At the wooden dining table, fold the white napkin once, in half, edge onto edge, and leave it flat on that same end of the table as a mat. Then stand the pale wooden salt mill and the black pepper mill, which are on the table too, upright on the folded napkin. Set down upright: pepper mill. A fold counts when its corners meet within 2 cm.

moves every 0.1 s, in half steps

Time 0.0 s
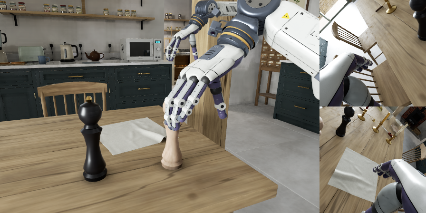C516 R525508481500600500407500463096t515488623i521606624m504606625r487607622l472604602e620455529 L518529350500600500593500537096t515512623i521394624m504394625r487393622l472396602e596523313

hold
R500494500 L500494500
R500482500e500482500 L500480500e500482500
R500462500e500464500 L500462500e500464500
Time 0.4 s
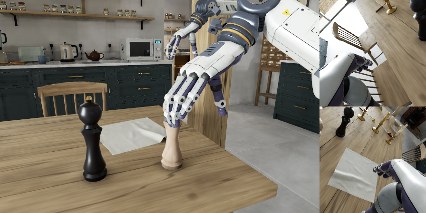C516 R525507481500600500407500463096t515488623i521606624m504606625r487607622l472604602e620455529 L518528350500600500593500537096t515512623i521394624m504394625r487393622l472396602e596522313

R500448500e500452500 L500448500e500450500
R501444498e500452500 L502444501e497448500
R500448500e500454500 L500448500e499450502
R500456500e500454500 L500456500e500454500
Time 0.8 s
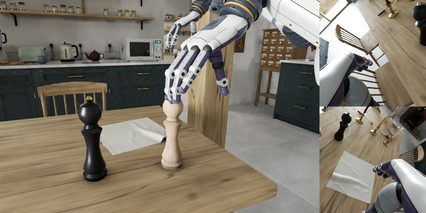C516 R525495481500600500407500463096t515488623i521606624m504606625r487607622l472604602e620445529 L518516350500600500593500537096t515512623i521394624m504394625r487393622l472396602e596512313

R500470500e500456500 L500470500e504462498
R500484500e500472500 L500484500
hold
hold
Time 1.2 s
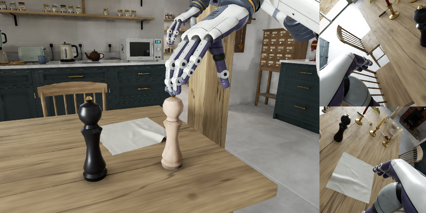C516 R525492481500600500407500463096t515488623i521606624m504606625r487607622l472604602e620439529 L518513350500600500593500537096t515512623i521394624m504394625r487393622l472396602e596507313

hold
hold
hold
B500496494
B500487480
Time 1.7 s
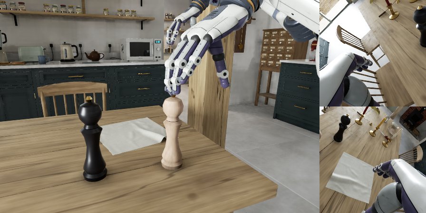C516 R525492481500600500407500463096t515488623i521606624m504606625r487607622l472604602e621440530 L518513350500600500593500537096t515512623i521394624m504394625r487393622l472396602e596507314

B500475461
B501465447
B502459439
B504460440
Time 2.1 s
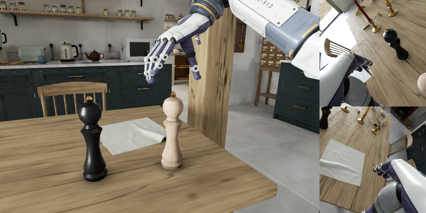C516 R531492507500600500403500475096t515488623i521606624m504606625r487607622l472604602e633440547 L508513377500600500597500525096t515512623i521394624m504394625r487393622l472396602e579507336

B505467450
B504479467
B502492487
hold
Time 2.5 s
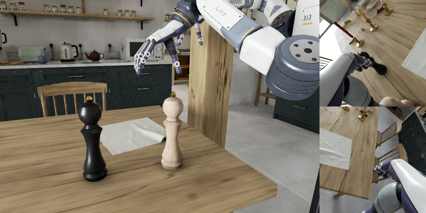C516 R539493536500600499401500487096t515488623i521606624m504606625r487607622l472604602e643440558 L499513411500600499599500513096t515512623i521394624m504394625r487393622l472396602e566507354

hold
hold
hold
hold
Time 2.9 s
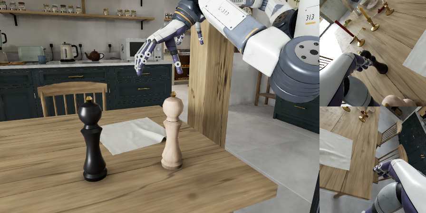C516 R539492534500600500401500487096t515488623i521606624m504606625r487607622l472604602e642440558 L500513408500600500599500513096t515512623i521394624m504394625r487393622l472396602e567507353

hold
hold
hold
hold
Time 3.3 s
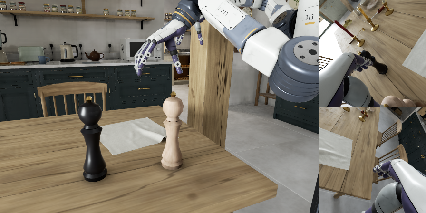C516 R539492534500600500401500487096t515488623i521606624m504606625r487607622l472604602e642440558 L500513408500600500599500513096t515512623i521394624m504394625r487393622l472396602e567507354

hold
R491516499500496500500t500506501i500494501m500493500r500493500l500495503 L501508513500498500500t500494501i500506501m500507500r500507500l500505503e497494500
R482532494500490500500t500512501i500488501m500488500r500488500l500491505 L503518527500496500500t500489501i500512501m500512500r500512500l500509505e494486501
R469556492500484500500t500513501i500486501m500488500r500488500l500491504 L504530545500492500500t500487501i500514501m500512500r500512500l501509504e491480509
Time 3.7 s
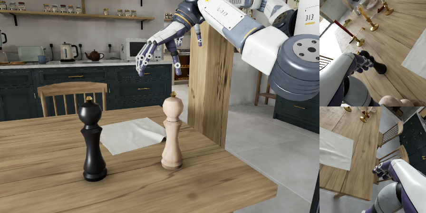C516 R538494534500600500401500485094t515492624i521601625m504602625r488602622l472601604e640441559 L500514410500600500599500514095t515508624i521399625m504398625r488398622l472399604e566506354

R460574494500480500500t500512500i500489500m500488500r500488500l501490504 L506540561500490500500t500488500i500511500m500512500r500512500l501510504e487474518
R451590492500476500500t500512500i500489500m500488500r500488500l501492503 L507548572500488500500t500488500i500511500m500512500r500512500l500508503e488482533
R448596490500474500500t500512500i500489500m500488500r500488500l500483502 L507552576500486500500t500488500i500511500m500512500r500512500l500516502e491498553
R445598487499472502500t500512500i500489500m500488500r500488500l500487501 L509554580500486500500t500488500i500511500m500512500r500512500e495508565
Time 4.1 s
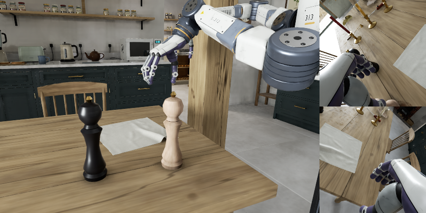C516 R530509532500600500404500471062t515508624i521585626m504586625r488586622l473589609e629452564 L501522422500600500598500521062t515492624i521415626m504415625r488414622l472411609e564503360

R443600486499472502500t500511500i500488500m500488500r500488500l500491499 L512556580500486500500t500489500i500512500m500512500r500512500l500509499e494498563
R440596484499476502500t500509500i500495500m500489500r500493500l500494499 L511556574500486500500t500491500i500505500m500510500r500510500e492482556
R437594482502480501500t500503500i500494500m500495500r500495500l500497500 L513556568502486501500t500496500i500506500m500505500r500505500l500504500e492476549
R430588477502484501500t500503500m500497500r500497500l500497500 L514560559502488501500t500497500m500503500r500503500l500504500e493478547
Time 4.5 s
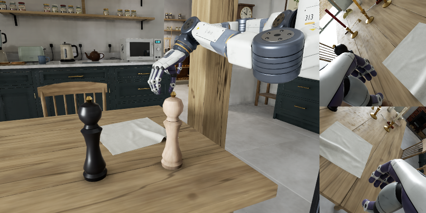C516 R517530529500600499411500454035t515521625i521573626m504570625r488572622l473573609e615475566 L504535438500600500595500532036t515479625i521427626m504429625r488429622l472425609e563501372

R427584472502490501500t500501500i500498500 L515560551500490500500t500500499i500502500m500501500e497480542
R422576468t500507499i500496499m500497499 L516562539500490500500t500494499i500503499m500503499e498484538
R419572466t500503500i500498500m500499500r500499500 L518564533500490500500t500498500i500501500m500501500e503498534
R417570465500504500500t500501500i501500500m500501500 L520564527500490500500t500497500i500503500m500501500e507516535
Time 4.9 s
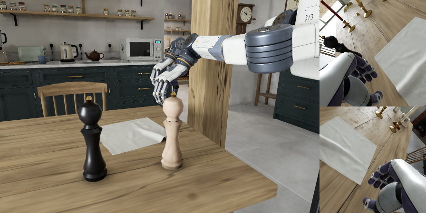C516 R504544524500600499414500449028t515525624i521568625m504568625r488570622l473572609e600500559 L506546446500600500593500538029t515476624i521431625m504431625r488430622l472428609e563498379

R416568462i500501500 L520564527500490500500t500501500i500499500m500499500e513528534
R418568463500504503500i500501500m500501500 L519564526502490501500t500501500i500499500
R421568466500504503500 L517568524500492500500
R435572473500506503500 L513570519500494500500
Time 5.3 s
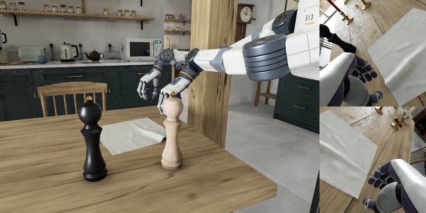C516 R488558516500600499413500451029t515525624i521569625m504570625r488570622l473572609e586513546 L510558452500600500590500544030t515476624i521431625m504431625r488430622l472428609e565504386

R452574481 L512574514500494500500
R473564493 L507564507
R488550499 L504550505
R499528502 L500526500
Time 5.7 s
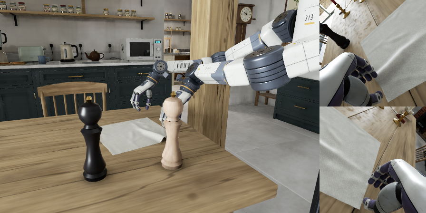C516 R479573513500600499412499453029t515525624i521569625m504570625r488570622l473572609e580518538 L512573454500600500588500547030t515476624i521431625m504431625r488430622l472428609e569510391

hold
hold
R499498502
L500500500
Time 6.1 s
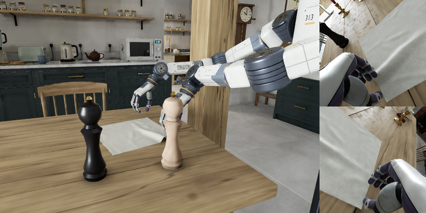C516 R479574513499600499412499453029t515525624i521569625m504570625r488570622l473572609e580519537 L512574454500600500589500547030t515476624i521431625m504431625r488430622l472428609e569511391

hold
R498508499 L500510500
R497526500 L498528499
R497540500 L497540500
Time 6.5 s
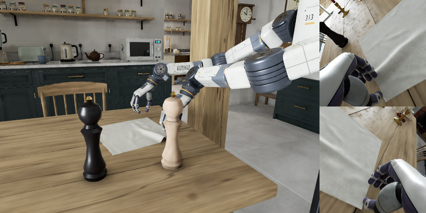C516 R479576513499600499412499453029t515525624i521569625m504570625r488570622l473572609e580520537 L512576454500600500588500547030t515476624i521431625m504431625r488430622l472428609e570512391

R497544500 L497542500
R497536500 L499536502
R499526502 L500526500
R500516500 L500516500
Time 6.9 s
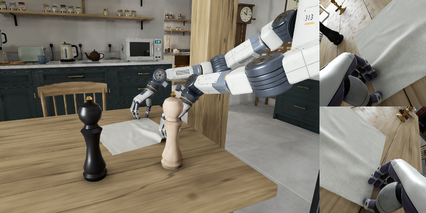C516 R479583513499600499412499453029t515525624i521569625m504570625r488570622l473572609e579522534 L512583454500600500589500547030t515476624i521431625m504431625r488430622l472428609e572515394

R501512498 L500512500
R500514500 L500512500
R500512500
R500512500501500498500 L498512499t500500501
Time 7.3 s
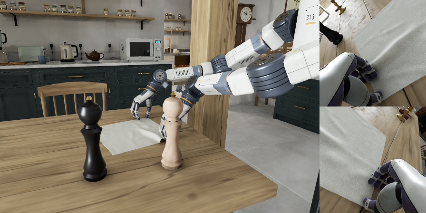C516 R479583513499600499412499453030t514525624i521569625m504570625r488570622l473572609e579522533 L512584454499600500589501546030t515475624i521430625m504431625r488430622l472428609e572515394

hold
hold
Rt502499500 Lt500501501
hold
Rt501504501i500495500m500495500r500495500l500495500 Lt500495500i500506500m500504500r500505500l500505500
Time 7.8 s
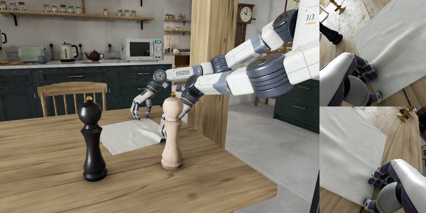C516 R479584513499600500412499453030t514524624i521569625m504569625r488569622l473572609e579522533 L512583454500600501589500546029t515475625i521431626m504431625r488431622l472428609e572515394

hold
Ri500494500m500495500r500495500l500495500 L500510497t500494500i500506500m500504501r500505500l500505500
R497514500t501507500i500494500m500495500r500495500l500495500 Lt500494500i500506500m500504501r500505500l500505500
Rt501507499i500494500m500495500r500495500l500495500 L495510496t500494500i500506500m500505500r500505500l500505500
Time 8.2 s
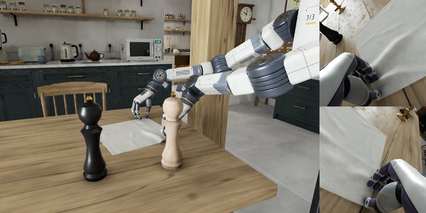C516 R479583513499600500412499453020t515526625i521561626m504562625r488562622l472565609e579522533 L512583454500600501589500546017t515470625i521439626m504437626r488438622l472435609e572515394

Rt501509499i500494500m500495500r500495500l500495500 Lt500494500i500506500m500506500r500505500l500505500
R498514499t500509499i500494500m500495500r500495500l500495500 Lt500493500i500506500m500506500r500505500l500505500
R498512499t500508499i500494500m500495500r500495500l500495500 Lt500492499i500506500m500506500r500505500l500505500
Rt501508499i500494499m500495500r500494500l500495500 Lt501492499i500507499m500506499r500505500l500505500
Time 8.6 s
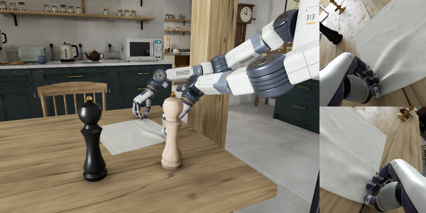C516 R479583513500600500412500453008t514532625i521554626m504556625r488556622l472558609e579522533 L512583454500600501589500546004t514464625i521446626m504444626r488444622l472442609e572515394

R497512500t501508499i500493499m500495500r500494500l500495500 Lt501492499i500507499m500506500r500505500l500505500
Rt501508499m500495500r500494500l500495500 Li500506499m500505500r500506500l501505500
Rt501507500i500495499m500495500r500494500l500494500 Lt501499500m500505500r500506500l501505500
Rt500506500m500495500l500495500 Lt501495499i500503499m500501500r500505500l500505500
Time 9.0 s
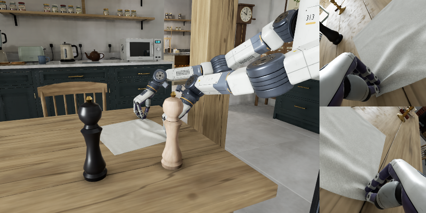C516 R479583513499600500412499453000t515537625i521548625m504550626r487549622l472552609e579522533 L512583454500600500589500546000t514462625i521450626m504450626r487450622l473447609e572515394

Rt500508500m500496500 Lt502483495i499508497m500503498l500504500
Rt500510499 Lt503472488i498514494m500506496
Rt501509498i499498499 Lt505465483i497519491m501508495
Rt502519494i499492497m500495497 Lt505465483
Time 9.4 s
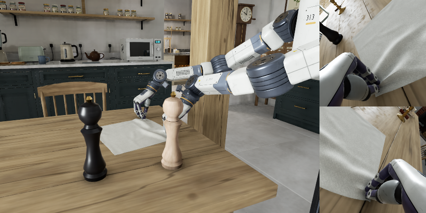C516 R479583513499600500412499453000t515539626i521548625m504549627r488547622l472549609e579522533 L512583454500600500589500546000t514461625i522450626m504451625r487453622l472451609e572515394

Rt503530488i498486494m501492495
Rt504536483i497482491m501490494
hold
hold
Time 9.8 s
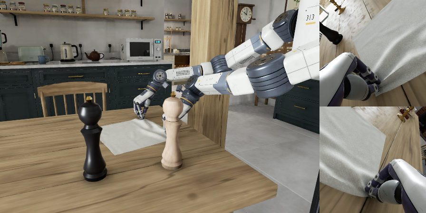C516 R479584513499600500412499453000t513547624i522549625m503546625r488547622l472549609e579522533 L512583454500600500589500546000t514460625i522450626m505450625r487453622l472451609e572515394

hold
hold
hold
hold
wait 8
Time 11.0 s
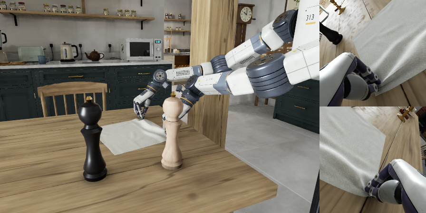C516 R479584513499600499412499453000t513547624i522549625m503546625r488547622l472549609e579522533 L512583455499600500589500546000t514459625i522450626m505449625r487453622l472451609e572515394

hold
hold
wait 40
R500494500 L497492498
R501474498 L497474498
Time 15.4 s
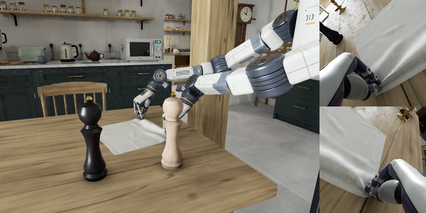C516 R479583513500600500412499453000t513548624i522549625m503546625r488547622l472549609e579522533 L512583454500600500588500547000t514459625i522450626m505449625r487453622l472451609e572515394

R500450497497500500500 L494450501
R502438497 L499442502499502502500
R504454498499502502500 L500456503
L502482501
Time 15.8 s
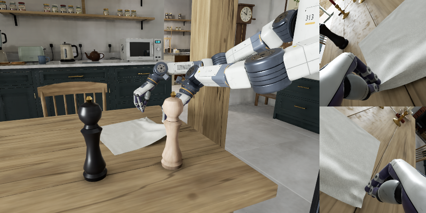C516 R479573512499600499411498454000t513548624i522549625m503546625r488547622l472549609e580519537 L511574454499600500589501546000t514459625i522450626m505449625r487453622l472451609e570512392

Rt502495500i499501500m501504500r500504500l500504500
hold
hold
Rt503515494i498490496m501498499
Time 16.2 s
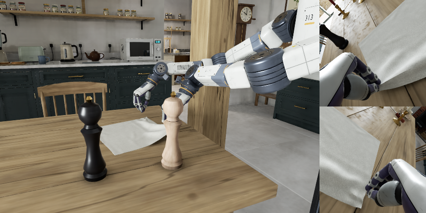C516 R479574512499600499411498454000t514544623i522552626m504548624r488551622l472553609e581519537 L511574455499600500589501546000t514459625i522450626m505449625r487453622l472451609e570512392

Rt503517494i498489496
Rt501507498i499494498m500501500
Rt501498500i500498499m500502501
Rt501497500
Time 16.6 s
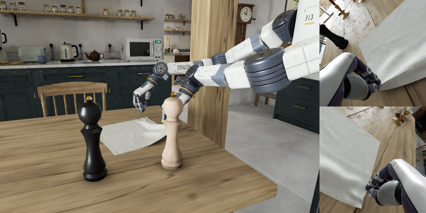C516 R479574512499600499411498454000t514546623i521553626m504550625r488551622l472553609e581519537 L511574455499600500589501546000t514459625i522450626m505449625r487453622l472451609e570512392

Rt500499499i500498499
Rt500501499i500497499m499501500
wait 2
Rm500501501
hold
Ri500498500
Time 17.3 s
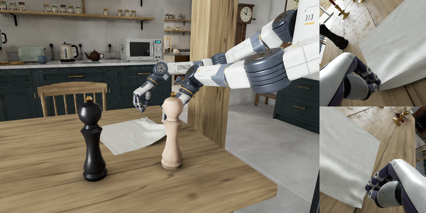C516 R479574512499600499411498454000t514545623i522552626m503550625r488551622l472553609e581519537 L511574455499600500589501546000t514459625i522450626m505449625r487453622l472451609e570512392

hold
Rt500501499
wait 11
Rm500499500
hold
hold
Rm501500499
hold
hold
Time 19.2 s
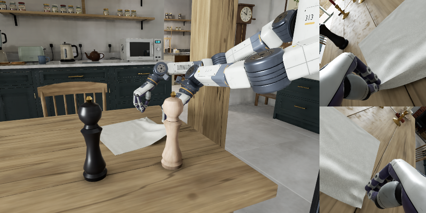C516 R479574512499600499411498454000t514544622i522551626m504550625r488551622l472553609e581519537 L511574455499600500589501546000t514459625i522450626m505449625r487453622l472451609e570512392

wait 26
Rt501501499
hold
hold
hold
hold
hold
hold
hold
hold
hold
hold
hold
hold
Rm500499500
hold
Rt501502500
hold
hold
hold
hold
hold
hold
hold
hold
hold
hold
hold
hold
hold
hold
hold
hold
hold
hold
hold
Rt500502499
hold
hold
hold
R498502499500498500500
R500504497500496500500t500497500i500503500m500504500r500504500l500504500
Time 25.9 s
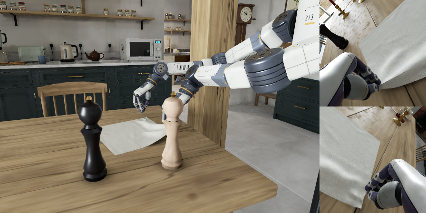C516 R479574512499600499412498453000t514543622i522551626m504550625r488551622l472553609e580519537 L511574455499600500589501546000t514458625i522450625m505449625r487453622l472451609e570512392

R499506494500496500500t500487501i501509500m500514502r500510500l499510500
R500506493500494500500t500480501i500519501m500516501r500515500l501512500
R501508491500494500500i500517499m500511499r500510499l500511500
R500508493500494500500i499511499m500508499r500509500l501508500
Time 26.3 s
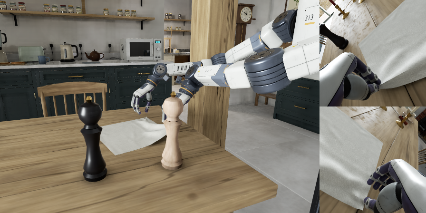C516 R479575511499600499413498450027t514524623i522568626m504565625r487565621l472567609e580520536 L511574455499600500589501546000t514458625i522450625m505449625r487453622l472451609e570512392

R500508493l500506500
R501506496500496500500t501500501i499501500r500504500
hold
Ri500499500
